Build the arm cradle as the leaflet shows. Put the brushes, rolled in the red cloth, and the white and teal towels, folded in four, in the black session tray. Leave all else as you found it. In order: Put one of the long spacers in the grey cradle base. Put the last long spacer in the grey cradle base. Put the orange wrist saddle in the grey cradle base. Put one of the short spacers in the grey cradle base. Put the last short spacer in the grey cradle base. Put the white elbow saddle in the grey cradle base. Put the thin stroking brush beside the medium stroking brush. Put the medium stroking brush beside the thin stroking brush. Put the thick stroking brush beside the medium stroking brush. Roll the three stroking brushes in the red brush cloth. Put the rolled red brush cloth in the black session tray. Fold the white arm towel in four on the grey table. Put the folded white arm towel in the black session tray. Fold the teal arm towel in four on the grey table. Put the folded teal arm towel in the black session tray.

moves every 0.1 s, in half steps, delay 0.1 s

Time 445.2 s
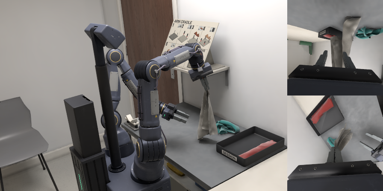C521 R567649638530595511405531493002e494599577 L540691641587537468534500594049e449602671

L507500496497498495500
L509498495497498490503
L512502493496498488500
L518504491497498486496
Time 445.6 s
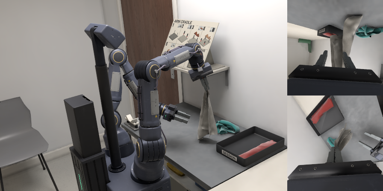C521 R567649638530595511405531493002e494599577 L542691640590531469533500594049e455604671

L521504489496496484500
L521504489496496484494
L521504489496498484500
L519504490493496483500
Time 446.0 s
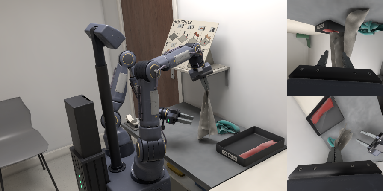C521 R567649638530595511405531493002e494599577 L547692638593519470531499595043e468608671

L519504490493496483500
L519504490496496484496
L519502490498498488500
L521502489497498490500
